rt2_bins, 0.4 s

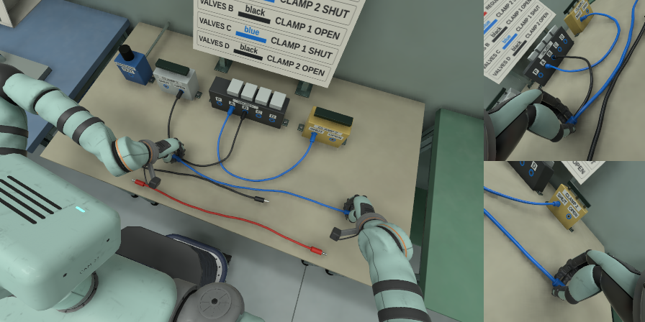R 444 -485 17, 0 0 -100, 100 0 0, 8, tips 12 27 105, 21 47 105, 6 48 105. L 433 30 20, 0 0 -100, -95 31 0, 7, tips 12 -30 104, 19 -50 105, 5 -49 105. Base. Camera 240 -246 687, 35 12 -93, 33 -94 0

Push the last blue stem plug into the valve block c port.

0 129 160 137 128 128 128 255 128 125 130 128 129 128 128 129 129 128 156 127 128 128 128 255 128 128 128 128 128 128 128 128 128 128 128 128
